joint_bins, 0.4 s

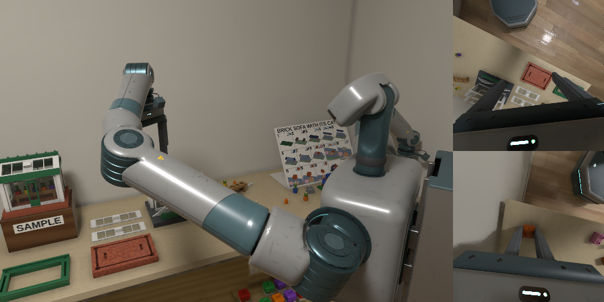R joints 138 57 96 90 -124 -47 -103, 66 -830 820, 0 0 -100, 48 88 0, 30. L joints 112 16 -83 67 105 -110 55, 668 82 1164, 0 0 -100, 0 100 0, 128. Torso joints 629. Base. Camera -84 763 1561, 53 -77 -35, -83 -55 -2

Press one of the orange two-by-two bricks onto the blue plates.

129 114 121 133 124 117 137 0 128 128 128 128 128 128 128 255 128 128 128 128
